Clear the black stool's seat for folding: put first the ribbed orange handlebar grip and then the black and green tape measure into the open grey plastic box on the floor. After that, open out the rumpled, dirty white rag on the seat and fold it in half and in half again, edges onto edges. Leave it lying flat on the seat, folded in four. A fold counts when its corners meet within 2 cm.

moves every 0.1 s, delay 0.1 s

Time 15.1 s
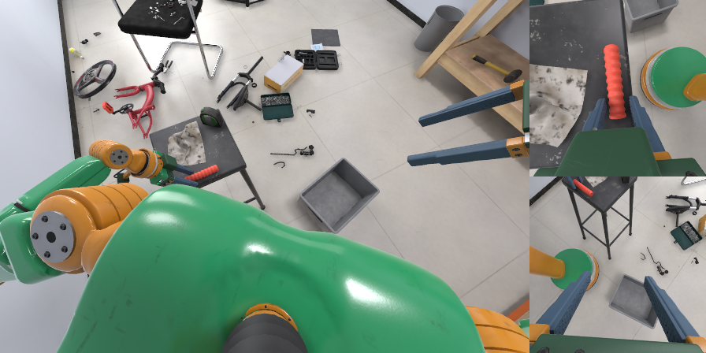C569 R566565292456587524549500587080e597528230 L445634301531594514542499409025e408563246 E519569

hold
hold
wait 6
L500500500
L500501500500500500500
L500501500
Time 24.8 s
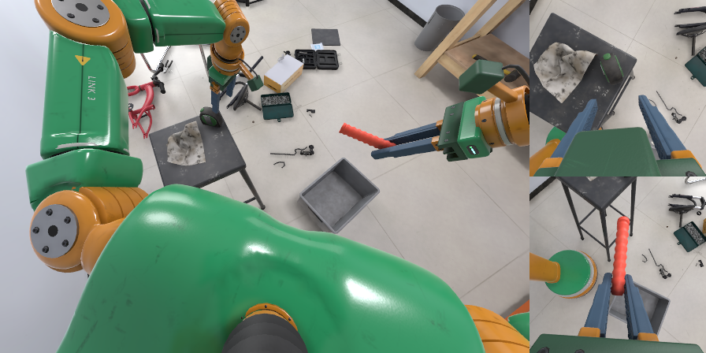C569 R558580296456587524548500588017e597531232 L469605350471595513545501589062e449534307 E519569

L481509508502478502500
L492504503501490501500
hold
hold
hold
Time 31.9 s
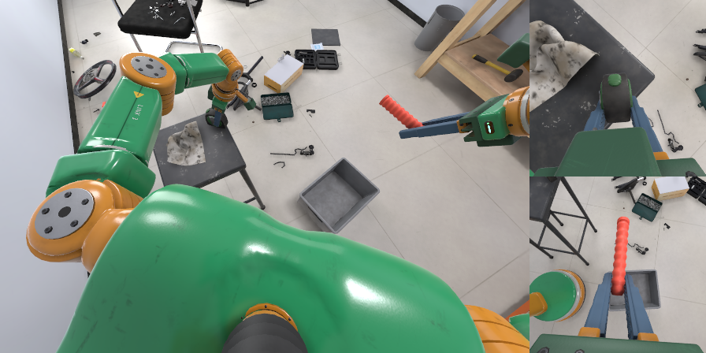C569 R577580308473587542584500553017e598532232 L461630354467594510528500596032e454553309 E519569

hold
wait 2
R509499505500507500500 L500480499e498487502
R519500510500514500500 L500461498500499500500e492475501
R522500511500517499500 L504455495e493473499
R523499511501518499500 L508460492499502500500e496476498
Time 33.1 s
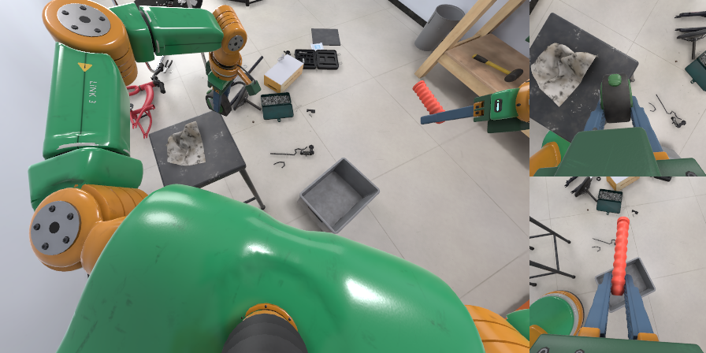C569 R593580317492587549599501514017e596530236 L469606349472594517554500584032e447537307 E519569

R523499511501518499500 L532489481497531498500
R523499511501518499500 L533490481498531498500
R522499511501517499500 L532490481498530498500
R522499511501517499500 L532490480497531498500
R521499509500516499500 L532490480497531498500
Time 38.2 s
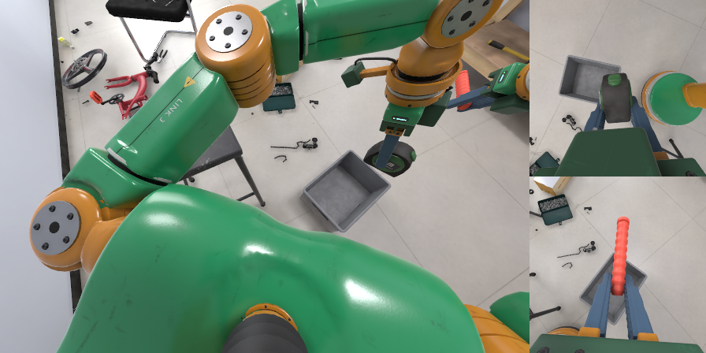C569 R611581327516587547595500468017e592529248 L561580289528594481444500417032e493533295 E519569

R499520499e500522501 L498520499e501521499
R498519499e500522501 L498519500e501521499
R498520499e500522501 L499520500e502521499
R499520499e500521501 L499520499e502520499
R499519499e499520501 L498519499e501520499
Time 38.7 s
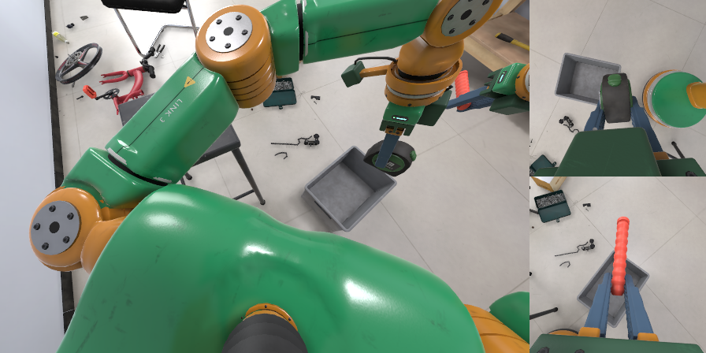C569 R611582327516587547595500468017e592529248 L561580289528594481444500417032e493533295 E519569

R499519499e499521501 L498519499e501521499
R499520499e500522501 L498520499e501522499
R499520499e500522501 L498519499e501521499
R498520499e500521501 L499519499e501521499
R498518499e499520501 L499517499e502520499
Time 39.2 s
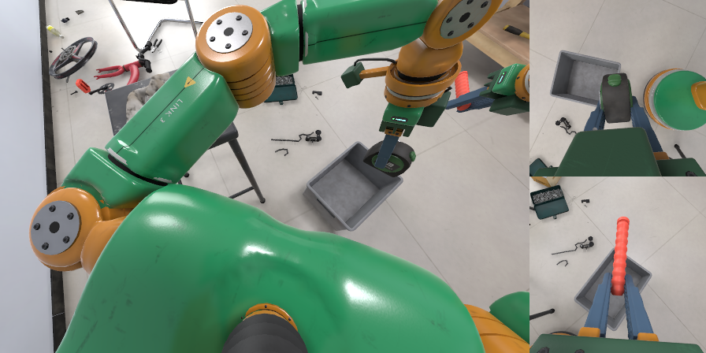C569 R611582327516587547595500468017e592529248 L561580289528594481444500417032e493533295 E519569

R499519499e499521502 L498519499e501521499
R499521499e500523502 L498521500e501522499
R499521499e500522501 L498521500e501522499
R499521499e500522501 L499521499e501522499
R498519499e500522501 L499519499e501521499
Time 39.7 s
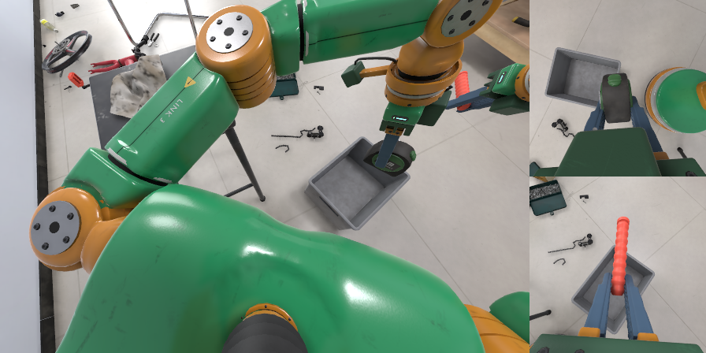C569 R611582327516587547595500468017e592529248 L561580289528594481444500417032e493533295 E519569

R499519499e500522501 L498519499e501521499
R499519499e499521502 L498518499e501520499
R499517499e499520502 L499516499e502520498
R499513499e499518502 L499513499e502517497
R499508499e499512502 L498509499e501510499
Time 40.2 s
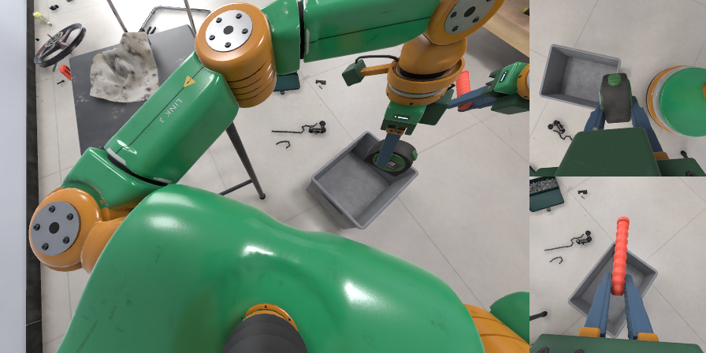C569 R611581327516587547595500468017e592529248 L561579289528594481444500417032e494533295 E519569

R498504499e500506502 L498504499e501506500
hold
hold
hold
hold
R499501500 L499502500
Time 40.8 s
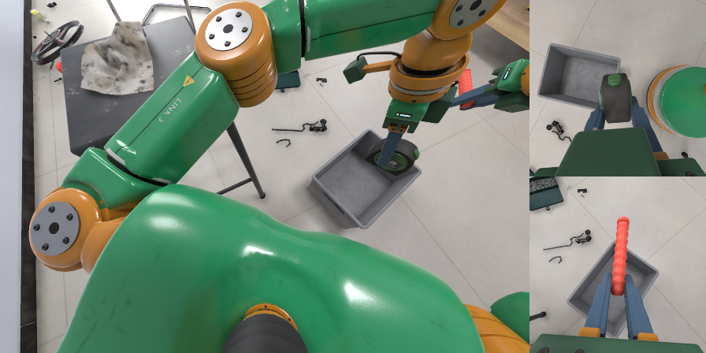C569 R611580327516587547595500468017e592529248 L561578289528594481444500417032e494532295 E519569

R499505500e500507502 L499505500e501506499
R499509499e500511501 L499509499e501510499
R499513499e500515501 L498512499e501514499
R499516499e499518501 L498516499e501518499
R499519499e499522501 L499519500e501521499
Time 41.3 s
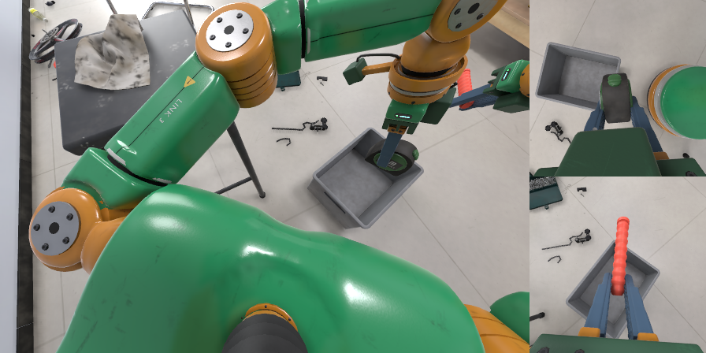C569 R611580327516587547595500468017e592529248 L561578289528594481444500417032e494533295 E519569

R499523499e500524501 L499523499e501523500
R499526499e501524501 L499526499e500525501
R499525499e500523501 L498524500e500524501
R499523500e500523501 L498522500e501523500
R499520500e500523502 L499520499e501522499
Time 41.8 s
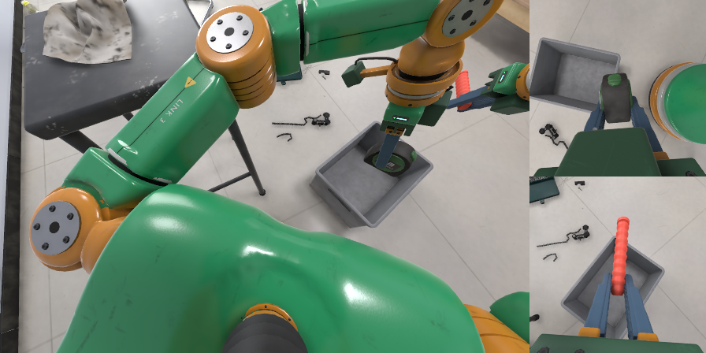C569 R611582327516587547595500468017e592529248 L561580289528594481444500417032e493533295 E519569

R499520499e500522501 L499520499e501521499
R499521499e500522501 L499520500e501521499
R499521499e500522501 L499520500e501522499
R500521499e500523501 L499521499e501523500
R500520500e500522501 L499520499e501522499
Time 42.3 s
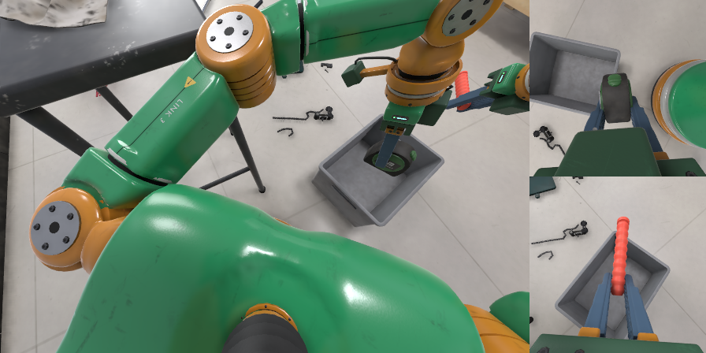C569 R611582327516587547595500468017e592529248 L561580290528594481444500417032e494533295 E519569

R499520500e500522501 L499520500e501521500
R499519499e500520501 L499519500e501520500
R499519499e500520501 L499519499e501520500
R499518499e500520501 L499518499e501519499
R499519499e499521501 L499518500e501520499
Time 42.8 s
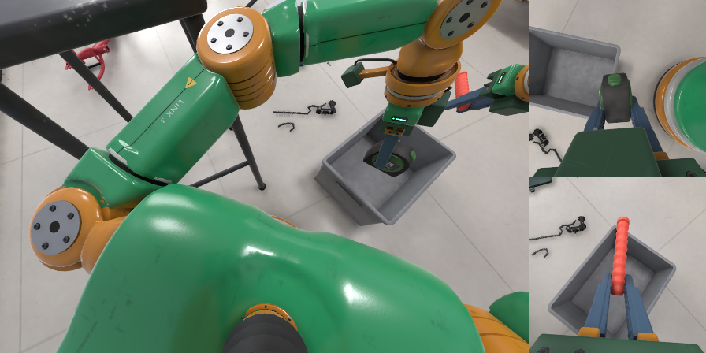C569 R611582327516587547595500468017e592529248 L561580289528594481444500417032e494534296 E519569

R499519500e499522501 L499519500e501521499
R499521500e500523501 L499521499e500522500
R500520499e500521501 L499519499e500521500
R500519499e500520501 L499519500e501521500
R499519500e500521501 L499519500e501520500
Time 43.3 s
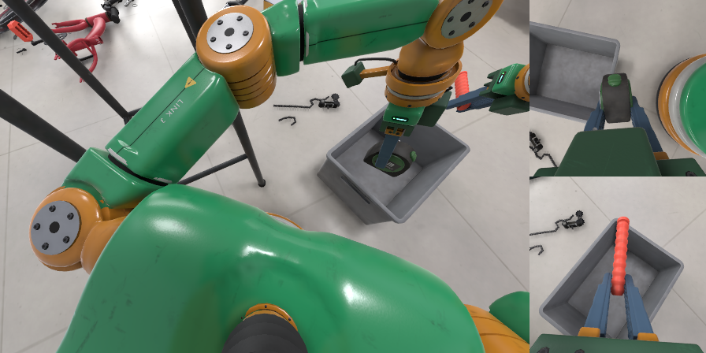C569 R611582327516587547595500468017e592529248 L561580289528594481444500417032e494533296 E519569

R499519500e500520501 L499518499e501519499
R499518499e499520501 L499517499e501519499
R499519499e500521501 L499520500e501521500
R499519500e500521501 L499519500e500521500
R500520500e500521501 L499519500e500520500
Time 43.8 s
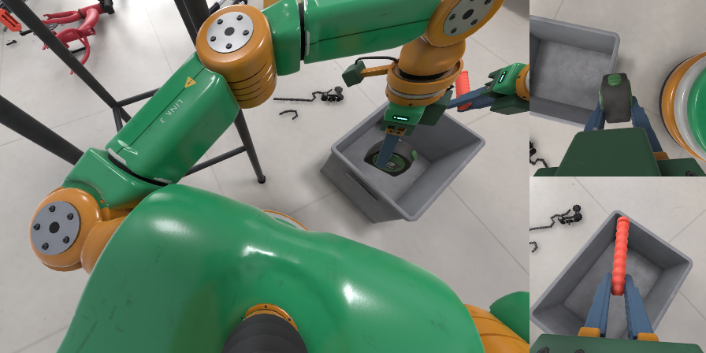C569 R611582327516587547595500468017e592529248 L561580289528594481444500417032e494533296 E519569

R500519499e500520501 L499519500e501520499
R499519499e500521501 L499519500e501521499
R499518500e499521501 L499517499e501521499
R499515500e499520501 L499514499e501518498
R500511499e499516501 L499511500e501514498
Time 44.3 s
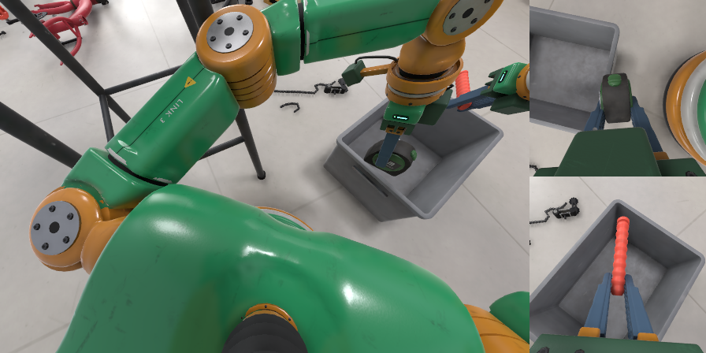C569 R611581327516587547595500468017e592529248 L561579290528594481444500417032e494533295 E519569

R500506499e500509501 L499507500e501509499
R499503500e500504501 L500503499
R499501500
hold
hold
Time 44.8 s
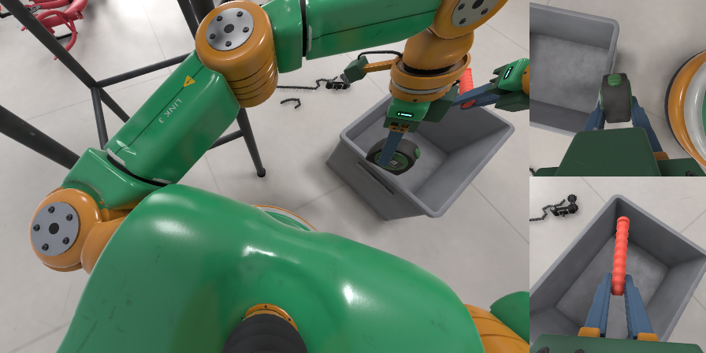C569 R611580327516587547595500468017e592529248 L561578289528594481444500417032e494532295 E519569

R500522500
R500545499
R500553499500500499500e506525502 L499500500
R500552499
R500552499
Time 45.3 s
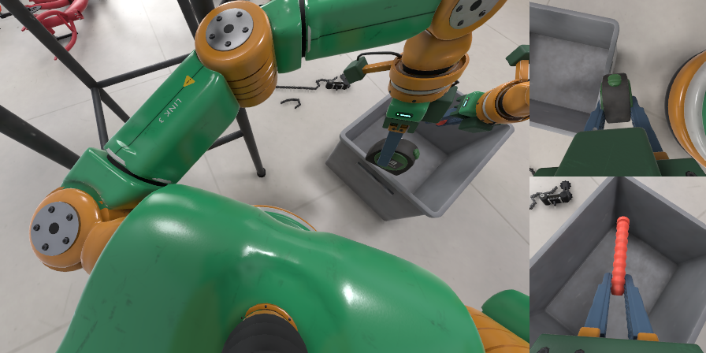C569 R612598327517587547595500467017e593535249 L561578289528594481444500417032e494532295 E519569

R500552499
R500552499
R500551499
R500547499
R500541499
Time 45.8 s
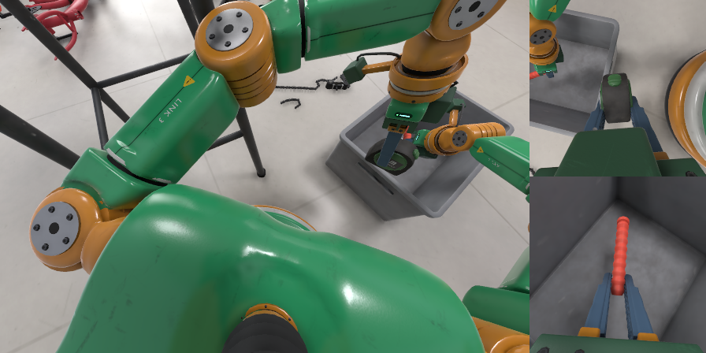C569 R612627327516587547595500467017e592550254 L561578289528594481444500417032e494532295 E519569

R500534500
R500527500
R500516500
hold
hold
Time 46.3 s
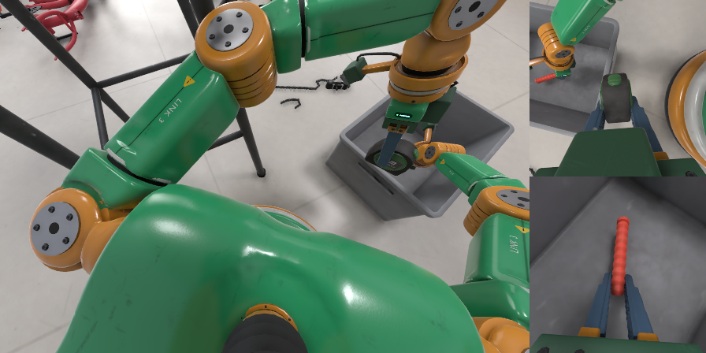C569 R612641327516587547594500467017e586563259 L561578289528594481444500417032e494532295 E519569

R500499499
hold
R500501499
R499503499
R499503500
R500503500
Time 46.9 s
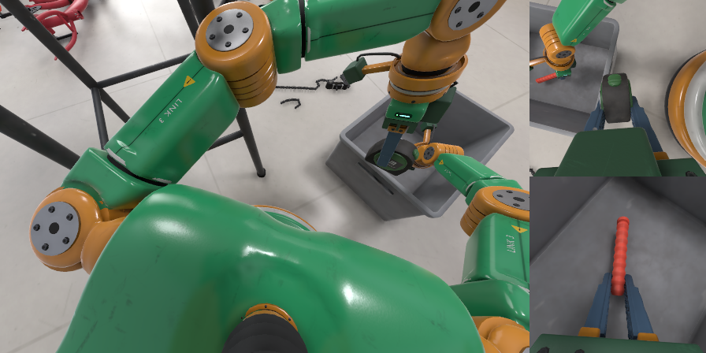C569 R612642327516587547594500467017e585564259 L561578289528594481444500417032e494532295 E519569

R500504499
R499504499
R499499499
hold
R500499500
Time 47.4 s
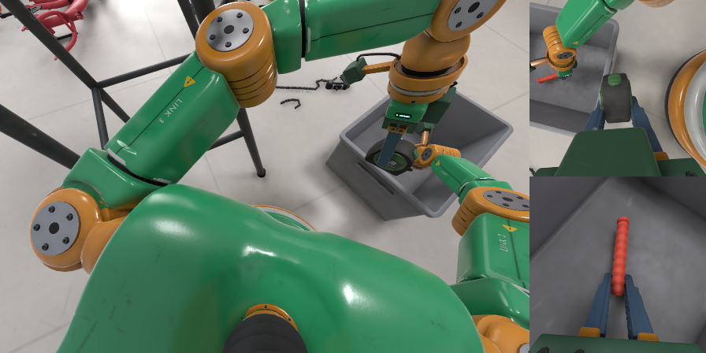C569 R612644327516587547594500467017e584565259 L561578290528594481444500417032e494533295 E519569

hold
hold
hold
R499499500500500500527
hold
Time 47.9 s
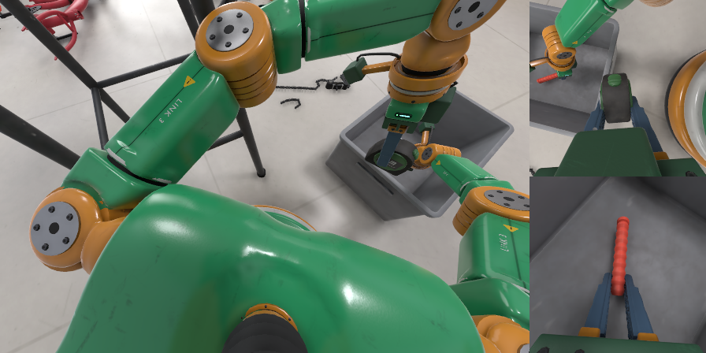C569 R612644327516587547594500467017e584565259 L561578289528594481444500417032e494532295 E519569

hold
R500499499501500499500
R500498499
R500488500
R500476500
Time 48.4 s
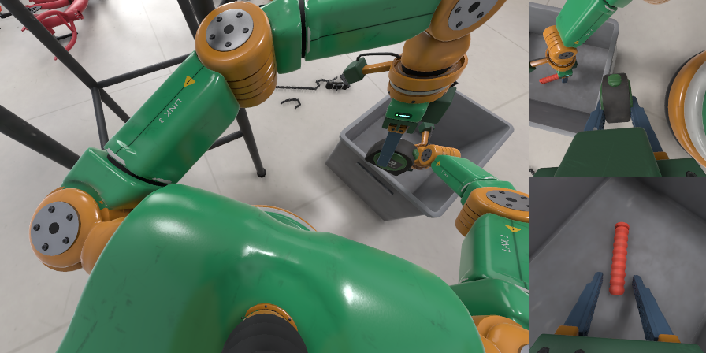C569 R612643327517586548594500467044e585565259 L561578289528594481444500417032e494532295 E519569

R499463499
R499453499
R499449500
R499448500
R499448500499500501500
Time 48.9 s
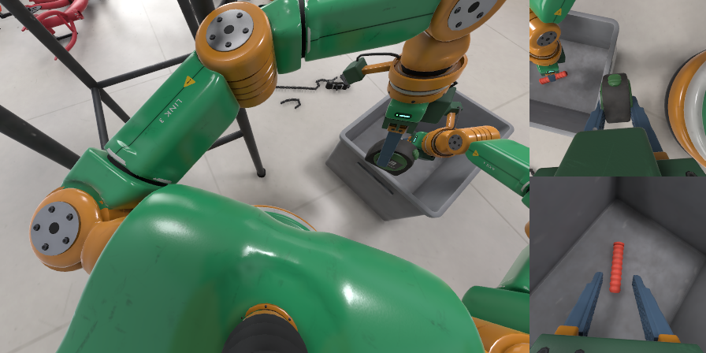C569 R612623327517586548594499467044e592549254 L561578289528594481444500417032e494533295 E519569

R499448500
R499450500
R499453500
R498456501
R499461501
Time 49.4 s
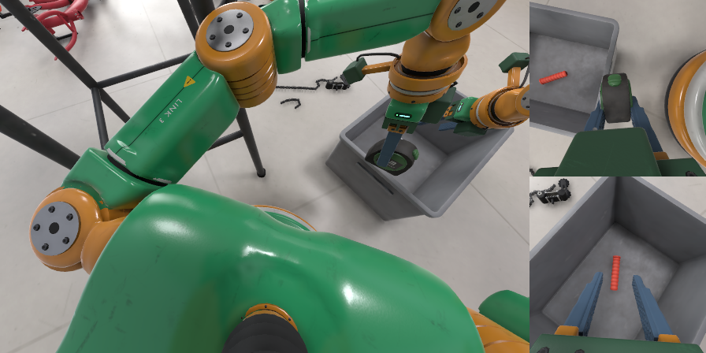C569 R612596327517586547594500467044e594537249 L561578289528594481444500417032e494533295 E519569

R499475500
R499490500
hold
hold
hold
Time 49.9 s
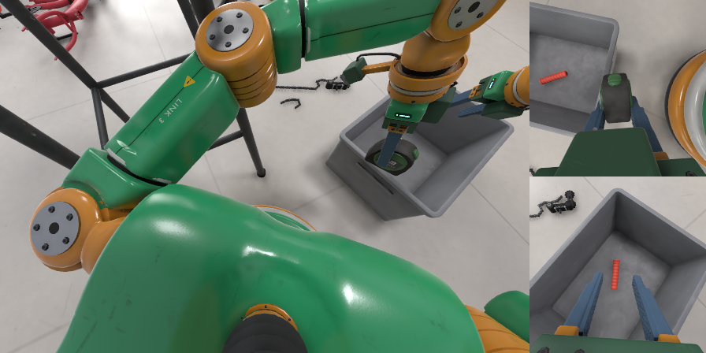C569 R612585327517587547595500467044e593533248 L561578289528594481444500417032e494532295 E519569

hold
R500499500
R500499501
R500499501
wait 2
R492495491500493500500
R485490483500486500504
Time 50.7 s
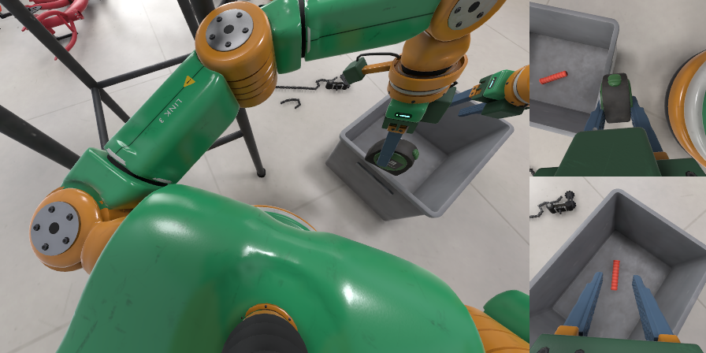C569 R612585327517587547595500467044e593533249 L561578289528594481444500417032e494532295 E519569

R482488480500483500500
R482488479500482500500e506497477
R482488479500482501500e505499479
R482489479499483501503
R482489479499483501500
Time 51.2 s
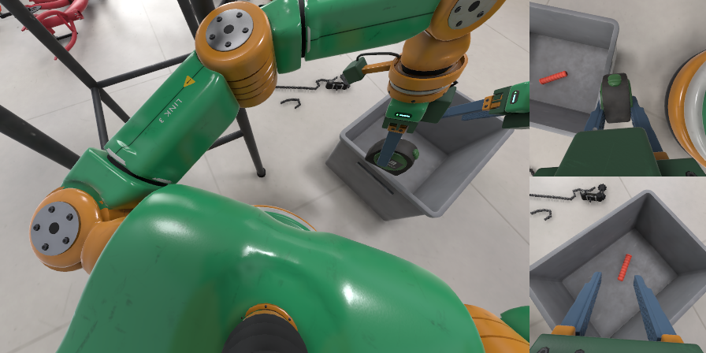C569 R603579317503586551600499497048e597532236 L561578289528594481444500417032e494532295 E519569

R481489478499482501500
R481488478499482501500
R482488479499482501504
R482489479499482500500
R482489478499482500500
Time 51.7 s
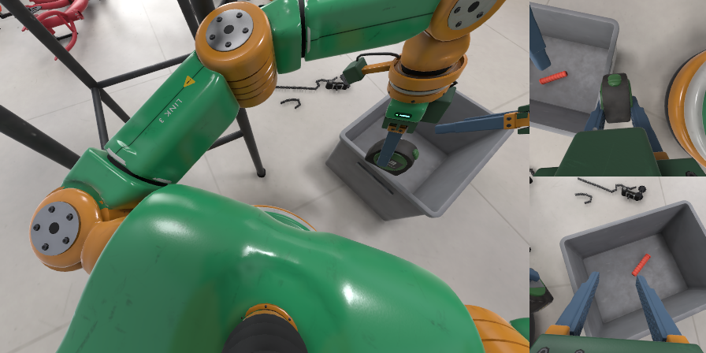C569 R594573306486586549596499528055e599534227 L561578290528594481444500417032e494533295 E519569

R482488477499482501500
R482489478499482501503
R482488478499482501500
R482488478499483501500
R482489477499483501500
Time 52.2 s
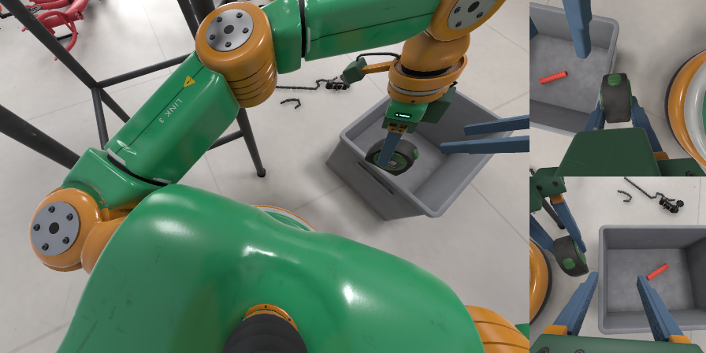C569 R585567294472586542582499558058e599536223 L561578290528594481444500417032e494533295 E519569

R482489477500482500504
R483491480500482500500
R483496484499483501500
R483507491499488501500
R483517498
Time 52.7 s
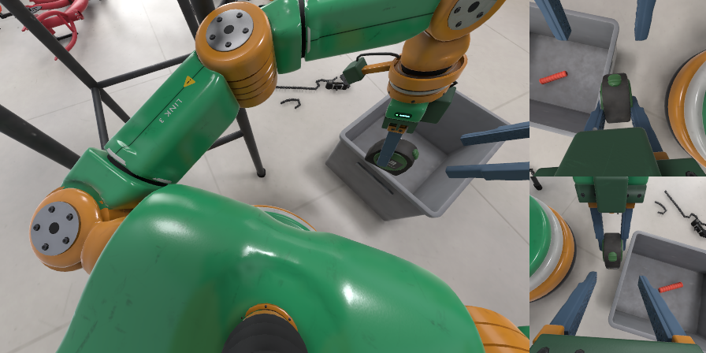C569 R576562283460586531560499580062e599536221 L561578290528594481444500417032e494533295 E519569

R483525504
R484530507
R486527508
R489520507500500500500
R494511503
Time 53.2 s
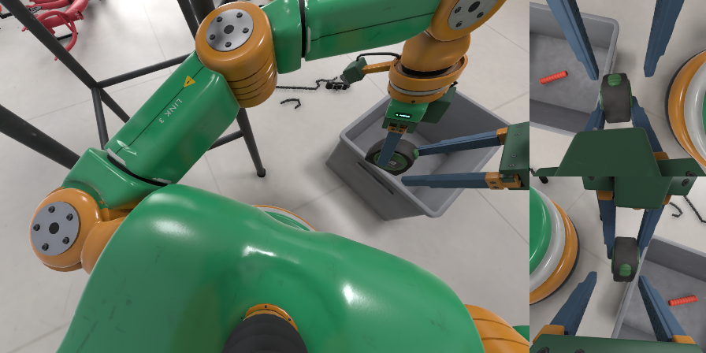C569 R567575285459587528556499583062e599539220 L561578290528594481444500417032e494532295 E519569

R499503501
R500500500
R499500500500500500460
R499500500500500500460
R500500500500500500460
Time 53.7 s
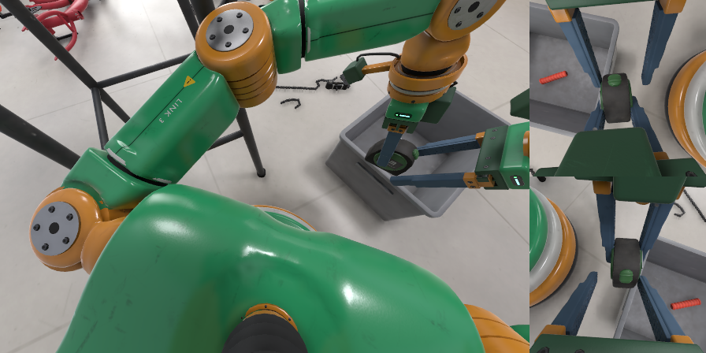C569 R566579286459587528556500583050e599540221 L561578290528594481444500417032e494533295 E519569

R497499497500499500469
hold
hold
R497500497499499501500
hold
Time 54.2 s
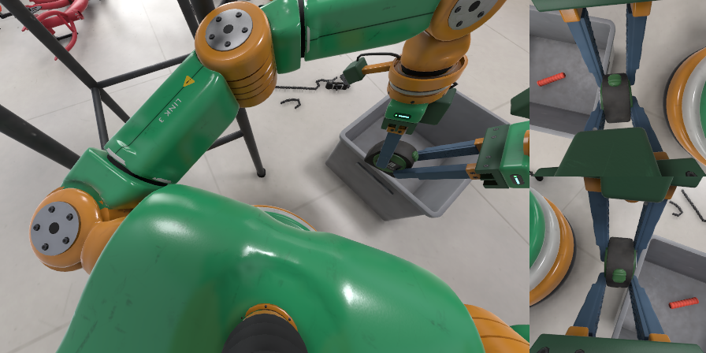C569 R566578287460587529557499582032e599540221 L560578289528594480442499418032e494533295 E519569

hold
L499499500500500500500
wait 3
L499499500500500500500
hold
R499499499
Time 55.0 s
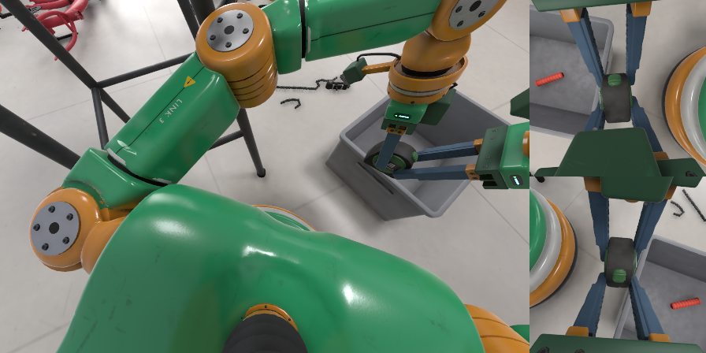C569 R566579286459586529557500582032e599540221 L560578288527594479442498419032e494533295 E519569

hold
L499499500
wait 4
L500500500500500500528
hold
hold
hold
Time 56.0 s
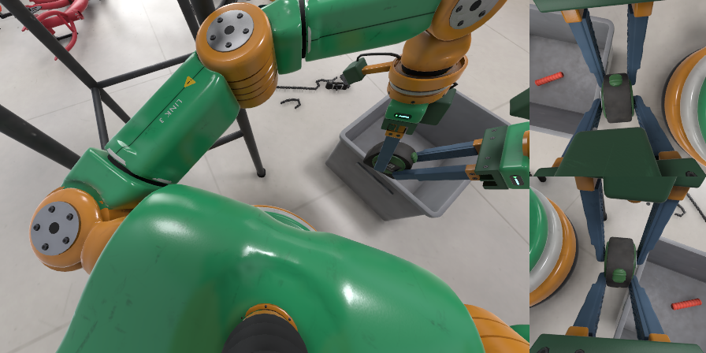C569 R566579286459587528556500583032e599540221 L560578288527594479442498418057e494533295 E519569

hold
hold
L497490503501498499500
L492470509502497498500
R506499509501503500500 L487461510501497500500
R518500527500510500500 L485470505501493503500
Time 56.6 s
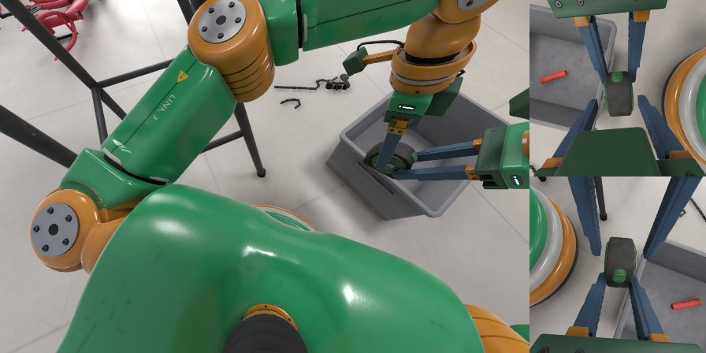C569 R566579286459587528556500583032e599540221 L558572290528594481444500417060e492530296 E519569

R527501540500515499500 L485481500501488505500
R530501544501517499500 L486488498502485506500
R531501545502518499500 L486490497502484507500
R531502543502518498500 L486492496502484507500
R527507538502516498500 L485493496502484507500
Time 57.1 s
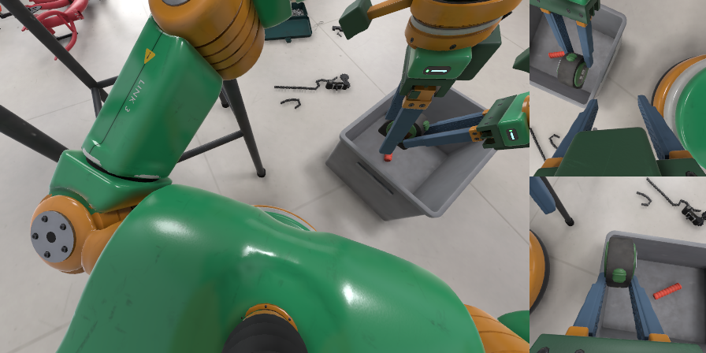C569 R579580306466587536575502567032e598536234 L551562291523597491464499407060e489522294 E519569

R521517530502512499500 L484493496501484507500e498488493
R514529519501508499500e497507513 L484493495501484507500
R507541509e500513507 L484493495501484508500
R503547502e501516503 L487495496501487506500
R501550499 L493498497501493503500
